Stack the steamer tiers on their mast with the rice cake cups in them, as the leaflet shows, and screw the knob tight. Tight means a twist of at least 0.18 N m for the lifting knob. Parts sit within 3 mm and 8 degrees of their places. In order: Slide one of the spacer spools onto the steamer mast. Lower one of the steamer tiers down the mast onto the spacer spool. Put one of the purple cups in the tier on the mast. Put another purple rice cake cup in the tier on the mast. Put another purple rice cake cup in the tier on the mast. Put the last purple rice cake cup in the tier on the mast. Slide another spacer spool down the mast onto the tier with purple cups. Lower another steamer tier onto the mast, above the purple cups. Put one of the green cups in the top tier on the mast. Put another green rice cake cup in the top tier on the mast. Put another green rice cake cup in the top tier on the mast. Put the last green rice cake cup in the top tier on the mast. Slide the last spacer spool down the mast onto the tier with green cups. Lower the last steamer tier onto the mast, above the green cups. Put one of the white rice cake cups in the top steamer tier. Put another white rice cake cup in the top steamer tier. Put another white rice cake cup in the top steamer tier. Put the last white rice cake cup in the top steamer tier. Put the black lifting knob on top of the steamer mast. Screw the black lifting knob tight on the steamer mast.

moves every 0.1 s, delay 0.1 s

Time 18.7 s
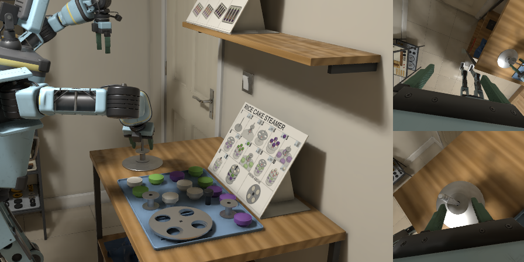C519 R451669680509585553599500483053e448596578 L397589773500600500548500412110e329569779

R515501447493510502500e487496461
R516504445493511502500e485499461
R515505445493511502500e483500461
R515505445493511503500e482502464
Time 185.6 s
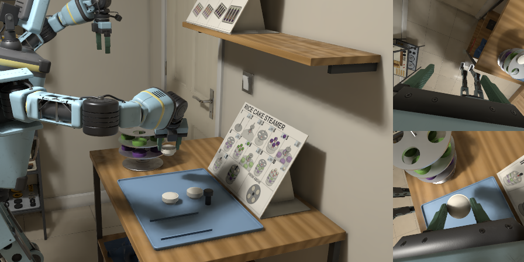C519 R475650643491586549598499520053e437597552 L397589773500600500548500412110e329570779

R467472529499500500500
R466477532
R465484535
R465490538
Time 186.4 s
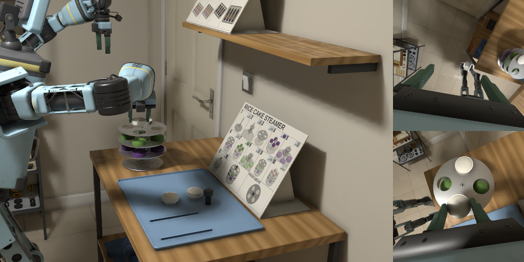C519 R445637673490587549598500520053e445586571 L397589773500600500548500412110e329570779

R476504533e507494533
R484506523e504497524
R491510513
R497506506
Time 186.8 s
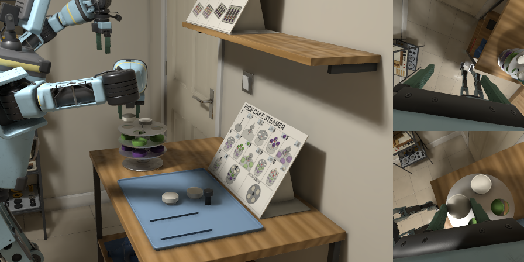C519 R437639685490587548598500520053e447585581 L397590773500600500548500412110e329570779

hold
hold
hold
hold
R500506500
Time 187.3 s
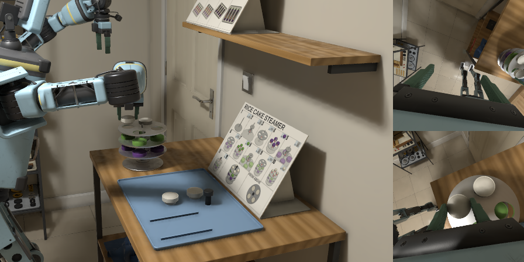C519 R436641687490587549598500520053e447585583 L397589773500600500548500412110e329569779

R500512499
R500514499
R500512499
R500508500
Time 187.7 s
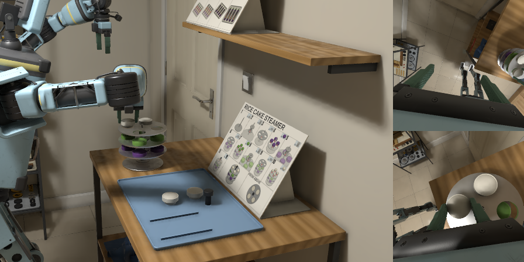C519 R436645686490587549598500520053e448587583 L397589773500600500548500412110e329569779

hold
hold
hold
R500500499500500500516
hold
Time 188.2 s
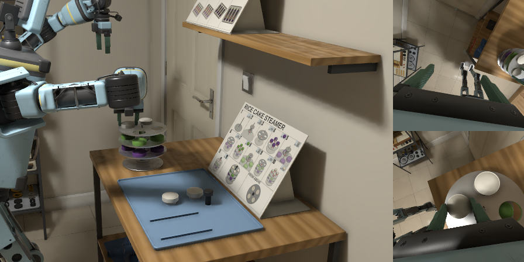C519 R436647686490587549598500520053e448588583 L397589773500600500548500412110e329569779

R500500500
hold
R500495500
R500485500
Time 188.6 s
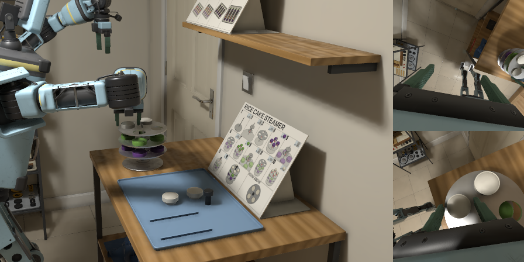C519 R436647686490587549598500520069e448588583 L397589773500600500548500412110e329569779

R504481492500501500500
R512483477500503500500
R519491464500504501500e491498462
R524501456500505501500
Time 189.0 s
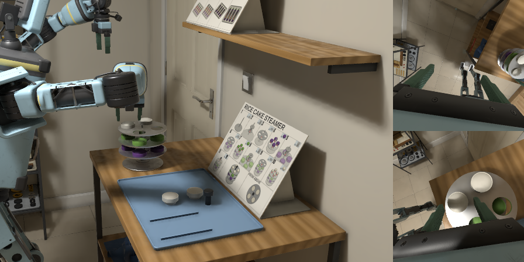C519 R439640680492587549598500517069e445586573 L397590773500600500548500412110e329570779

R525509453500505500500
R525513453500505500500
R525515454500505500500
R524517454499506500500
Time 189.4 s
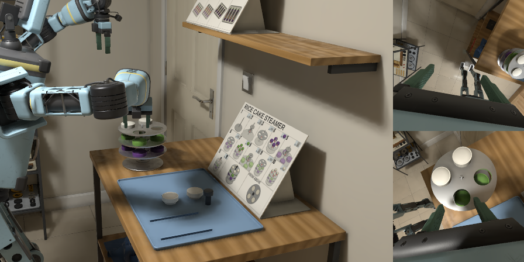C519 R449643662494586550599500511069e440590558 L397589773500600500548500412110e329570779

R524520455499506500500
R524521456500505500500
R524522456500505500500
R524522456500506500500
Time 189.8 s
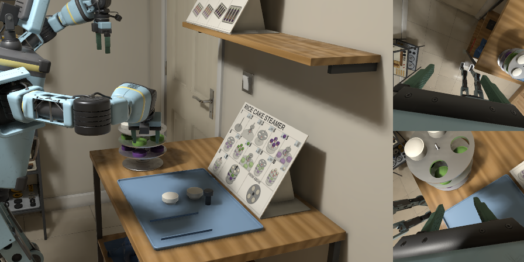C519 R461652640499586550600500502069e429598540 L397589773500600500548500412110e329570779

R524522456500506500500
R524522456500505500500
R524521455500505500500
R524521455499505500500
